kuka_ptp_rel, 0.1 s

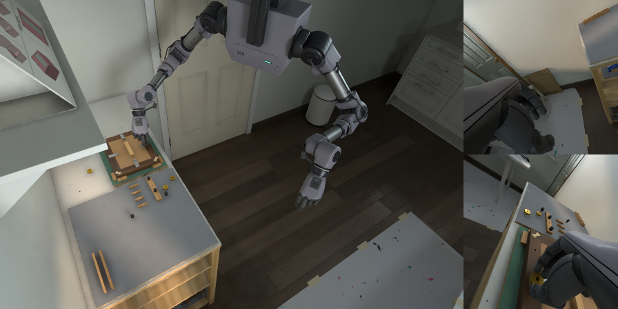R joints -18 41 97 69 -49 -50, 356 -418 63, 1 2 -100, 76 65 2, 17, tips 15 31 124, 22 64 125, 5 62 125, -12 42 57, -27 39 52. L joints -20 42 122 25 -59 24, 402 401 202, 1 -1 -100, -100 1 -1, 34, tips 15 -23 124, 23 -71 125, 5 -71 125, -11 -40 66, -27 -38 60. Torso joints 709. Base. Camera 1126 388 1142, -63 -26 -73, -46 88 8

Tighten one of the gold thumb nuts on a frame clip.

R: PTP_REL {A1 -1.48, A2 -3.25, A3 1.45, A4 -12.72, A5 2.39, A6 15.05}
R: GRIP(2.3)
L: GRIP(34.0)
